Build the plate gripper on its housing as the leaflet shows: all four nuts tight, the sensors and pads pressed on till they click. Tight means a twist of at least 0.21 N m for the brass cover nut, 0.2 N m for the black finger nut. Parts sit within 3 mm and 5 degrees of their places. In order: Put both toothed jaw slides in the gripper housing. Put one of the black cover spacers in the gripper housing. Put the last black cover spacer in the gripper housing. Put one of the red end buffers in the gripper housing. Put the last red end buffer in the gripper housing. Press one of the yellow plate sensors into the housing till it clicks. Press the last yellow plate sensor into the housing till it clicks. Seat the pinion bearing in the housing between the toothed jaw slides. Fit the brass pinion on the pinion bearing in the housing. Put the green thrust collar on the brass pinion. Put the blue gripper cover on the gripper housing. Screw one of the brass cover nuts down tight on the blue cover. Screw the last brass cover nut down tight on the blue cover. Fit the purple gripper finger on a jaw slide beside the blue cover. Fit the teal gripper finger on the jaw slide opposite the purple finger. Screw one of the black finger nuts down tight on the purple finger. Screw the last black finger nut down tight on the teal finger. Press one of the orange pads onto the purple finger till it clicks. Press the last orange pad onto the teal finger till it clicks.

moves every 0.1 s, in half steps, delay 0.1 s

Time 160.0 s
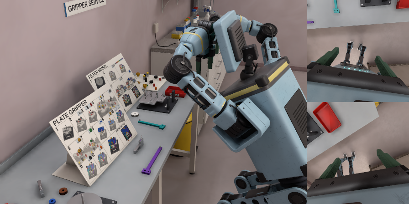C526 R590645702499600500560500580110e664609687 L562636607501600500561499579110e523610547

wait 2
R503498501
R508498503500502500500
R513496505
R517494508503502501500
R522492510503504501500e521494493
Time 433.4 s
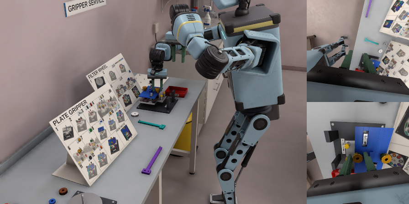C526 R503685662499600500400499497035e545629727 L527614581501600500406501534032e552593517

R500500500500386500500
R500500500500384500500
R500500500500384500500e496482501
R500498500500384500500
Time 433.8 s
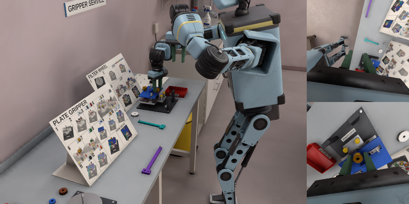C526 R503685662500600500438500421035e545626727 L527613581500600500406500534032e552593517

R500500500500392500500
R500500500500434500500
R500500500500478500500
hold
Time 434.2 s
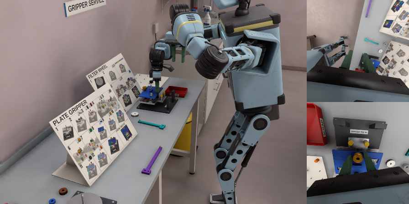C526 R503685662500600501496500400035e544623727 L527614581501600500406501534032e552593517

hold
R500500500500500500465
hold
hold
hold
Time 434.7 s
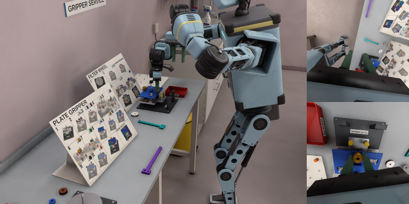C526 R503685662500600500496500400027e544623727 L527613581500600500406501534032e552593517

R500500500500524500500
R500500500500566500500
R500500500500596500500e503506500
R500500500500604500500
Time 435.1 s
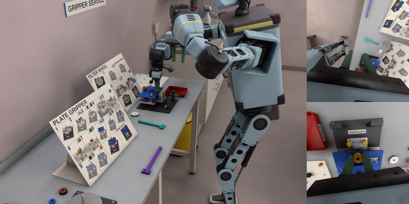C526 R503685662500600500473500404027e544624727 L527613581500600500406500534032e552593517

R500500500500604500500
R500500500500604500500
R500500500500604500500e503510500
R500500500500604500500
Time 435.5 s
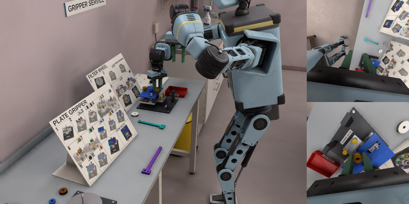C526 R503685662500600500412500452027e545627727 L527614581501600500406501534032e552593517

R500500500500604500500
R500500500500604500500
R500500500500604500500
R500500500500604500500e503512497
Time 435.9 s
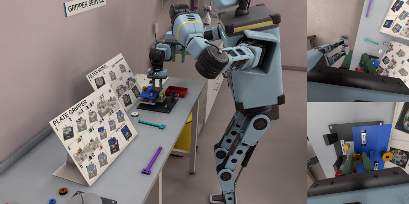C526 R503685662500600500404500528027e546630726 L527613581500600500406501534032e552593517

R498500501500606500500
R498500501500606500500
R498500501500604500500
R498500501500604500500e505514496
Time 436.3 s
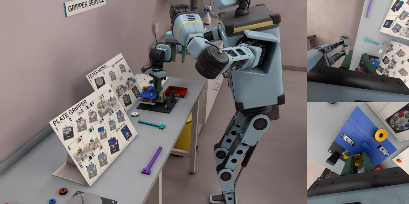C526 R503685662500600500454500589027e547634725 L527613581500600500406500534032e552593517

R498500501500590500500
R498500501500562500500
R498500501500542500500
R498500501500536500500
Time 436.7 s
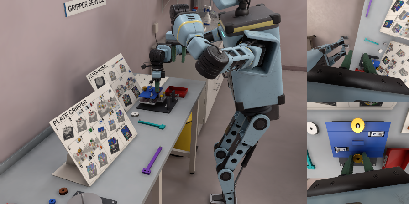C526 R503685662500600500516500599027e548637725 L527613581500600500406500534032e552593517

R498500501500536500500
R498500501500536500500
R498500501500536500500
R498500501500536500500
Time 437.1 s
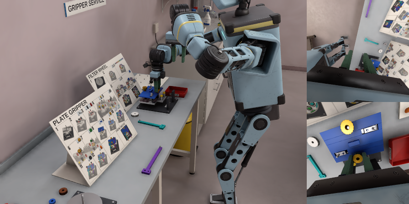C526 R503685662500600500543500591027e549639724 L527613581500600500406500534032e552593517

R501500502500530500500
R500500500500520500500
R500500500500514500500
R500500500500514500500e498496501
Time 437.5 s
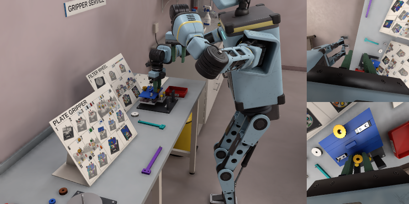C526 R503685662500600500561500579027e549640723 L527614581500600500406500534032e552593517

R500500500500514500500
R500500500500514500500
R500500500500498500500
hold
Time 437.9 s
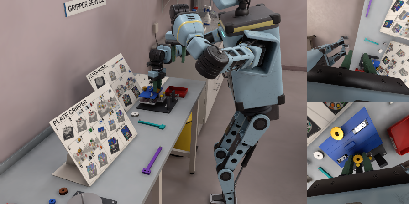C526 R503685662500600500568500573027e549640723 L527614581501600500406501534032e552593517

hold
hold
hold
R500500500500510500500
R500500500500522500500
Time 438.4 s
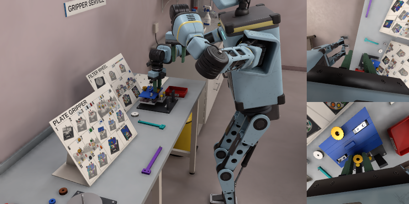C526 R503685662500600500566500575027e549640723 L527614581501600500406501534032e552593517

R500500500500528500500
R500500500500528500500
R500500500500518500500
R500500500500508500500
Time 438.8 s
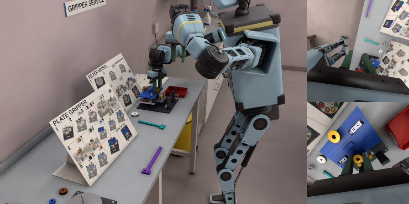C526 R503685662500600500577500563027e550641723 L527613581500600500406501534032e552593517

hold
hold
R500500500500504500510
R500500500500504500509
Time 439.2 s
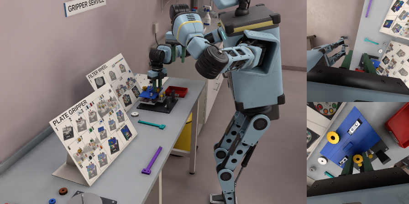C526 R503685662500600500579500562027e550641723 L527613581500600500406500534032e552593517

hold
hold
R500492500 L496508493500494500500
R500480500 L492520481500482500500e520496483
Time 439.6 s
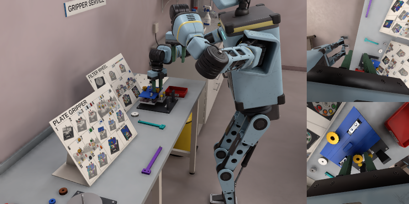C526 R503685662500600500580500560036e550641723 L527614581500600500406500534032e552593517

R501464502 L486536468500464500500e537492469
R504448505e486462514 L478548455501448502500e544498466
R514442520e486442540 L475556448501436502500e540514467
R531448547e501444567 L475556448500428500500e535522473
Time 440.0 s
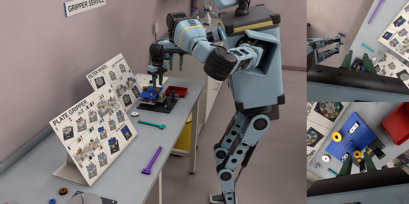C526 R504676663499600500580500560036e548637724 L523622573500600500400500503032e559592511

R549466568e521464584 L475556451500426500503e530522477
R557484580e538484589 L477552454498424501500
R559496583 L478550455500424500500
R559496583 L478548455501424502500
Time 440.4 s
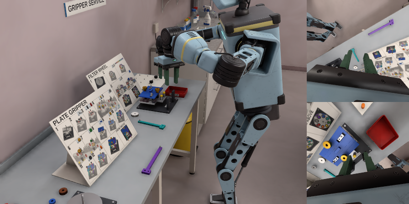C526 R514670678499600500580501560036e552629741 L517635562501600500415501448035e566597506

R562498584 L478548455498424501500
R562498584 L478546458498424501500
R559498583 L479546460500424500500
R559498583 L480548457500424500500
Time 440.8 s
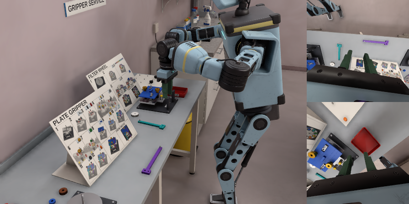C526 R528669696499600500580501560036e565628759 L513645552500600500458501409035e570601503

R553498573 L480546457498426501500
R546498561 L480546457498426501500
R533500546 L478548455500424500500
R520500530 L476550455500424500500e506504498
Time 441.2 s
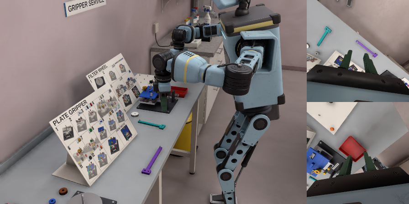C526 R539668711499600500580500560036e581625773 L508656543500600500515500401035e573604502

R510500515 L476552455498424501500
L475552451498424501500
R501502502 L475560448500424500500
L472562445500424500500
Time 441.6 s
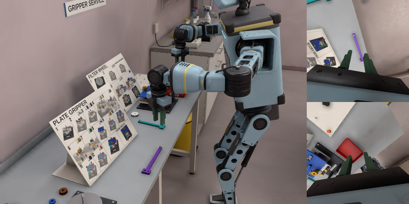C526 R541668714500600500580500560036e586623776 L503668532501600500567500426035e573606502

L470566439498434501500
L469570435498452501500
L471570441498472501500
L477564454
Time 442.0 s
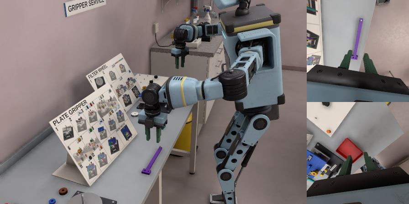C526 R541668714500600500580500560036e586623776 L496683519501600500593499462035e570610503

L485552473
L494536490
L497520497
L500508500501500502500
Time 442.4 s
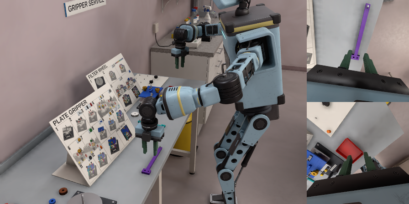C526 R541668714500600500580500560036e586623776 L494693513500600500593500464035e567614506

hold
L500498500500500500500
hold
L498500501
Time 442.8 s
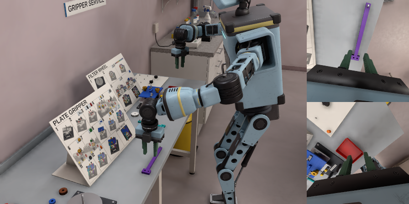C526 R541668714500600500580500560036e586623776 L494693513500600500593500464035e567614506

hold
hold
hold
L498512494e494498502
L495524491
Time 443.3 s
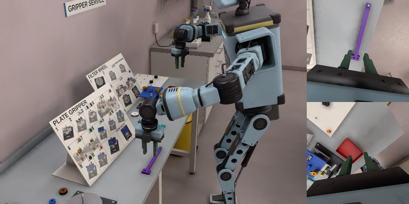C526 R541668714500600500580500560036e586623776 L493693513500600500593500464035e566614506

L494536492
L497542497
L502548499
L500544500
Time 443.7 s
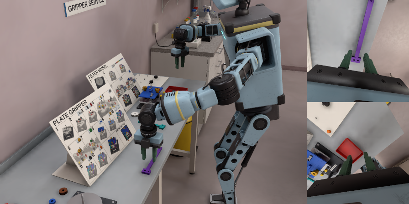C526 R541668714500600500580500560036e586623776 L492701512500600500593500464035e564617508

L500532500
L500520500
hold
L500502500500500500465
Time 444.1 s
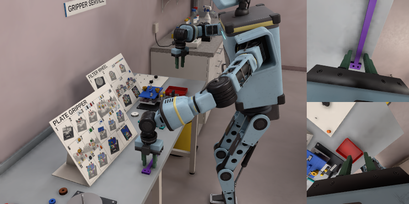C526 R541668714500600500580500560036e586623776 L493708512500600500593500464035e562620510

hold
hold
hold
hold
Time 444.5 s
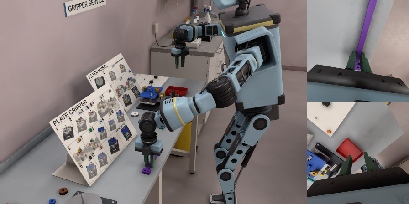C526 R541668714500600500580500560036e586623776 L493709512500600501593500464013e562620510

hold
L500498500
L500484500
L500466500
L500446500
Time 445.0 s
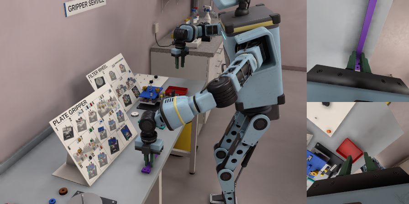C526 R541668714500600500580500560036e586623776 L493706512500600500593500464013e563620510

L501428502
L500410503500502500500
L500402513500506500500
L504418546502514499500
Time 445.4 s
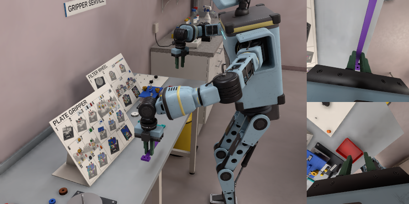C526 R541668714500600500580500560036e586623776 L493689513500600500593500463013e566614506

R500500500 L507442577502522499500
L508466597499528498500e487486506
Re498492501 L508484606500530500500e479490512
L507494609502532499500
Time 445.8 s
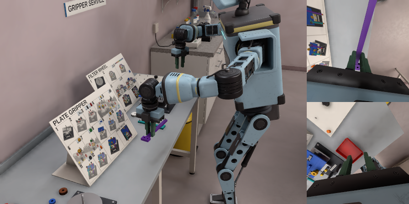C526 R541668714500600500580500560036e586623776 L494678530500600500585500447013e567609505

L509496607502534499500
L509498607500538500500
L509496607500538500500
L509496610502538499500
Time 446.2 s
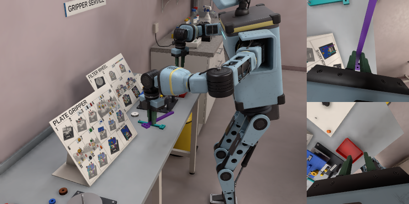C526 R541668714500600500580500560036e586622776 L496677554500600500567500426013e560610510

L507496609502540499500e452500540
L509498607500542500500e450498547
L509496607500542500500
L509494607500540500500
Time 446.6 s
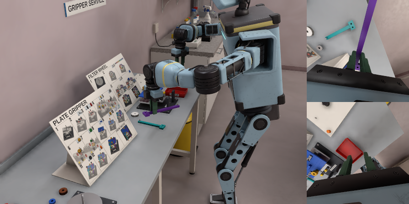C526 R541668714500600500580500560036e586622776 L498676578500600500541500409013e550610519

L509498607500540500500
L507496609503540500500
L507496609502540499500
L509496607500538500500e456498578
